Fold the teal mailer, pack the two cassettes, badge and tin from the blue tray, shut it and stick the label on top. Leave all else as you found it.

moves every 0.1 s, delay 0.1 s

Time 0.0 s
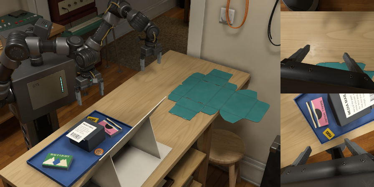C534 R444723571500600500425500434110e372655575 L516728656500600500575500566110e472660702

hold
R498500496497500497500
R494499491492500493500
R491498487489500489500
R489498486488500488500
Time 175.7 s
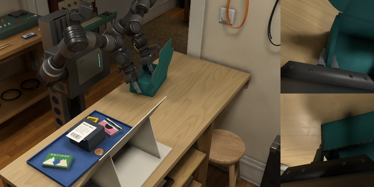C534 R501751628541590484539499592020e428662605 L522753677539590483461500408009e511660740

R500499497
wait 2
R501500499499501500492
R502500500499501500487
R502500501
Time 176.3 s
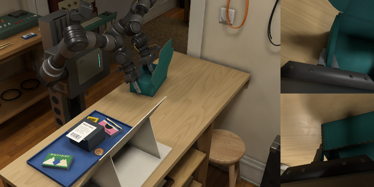C534 R501751628540590483539500592020e428662606 L522753677539590483461499408009e511660740

R502500501
R501500500
hold
R501500500500500500497
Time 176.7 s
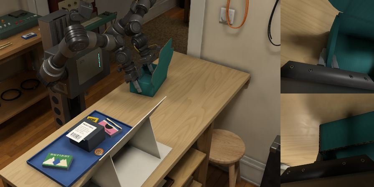C534 R502750628540590483539500592009e429662606 L522753677539590483461499408009e511660740

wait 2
R501502499
R500504498
R500506497
R499508496500500500504e500501499
R499510496
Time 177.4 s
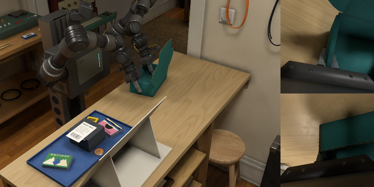C534 R502751628540590483539500592009e429661606 L522753677539590483461500408009e511660739

R499512495
R499513495
R500507496
R500508496
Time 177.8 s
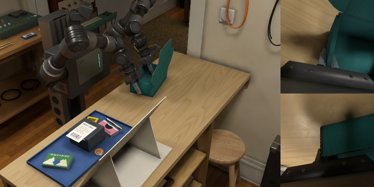C534 R501753628540590483539500592014e429662606 L522753677539590483461500408009e511660739

R500508496
R500509496
R500510496
R500510496
hold
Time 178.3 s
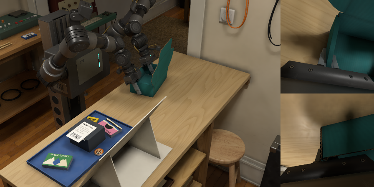C534 R501753628540590483539500592014e430662606 L522753677539590483461500408009e511660739

hold
R501505498499500499505 L502503501500500499510
R502500500499500499508 L502501500500500499513
R502498500 L502498500
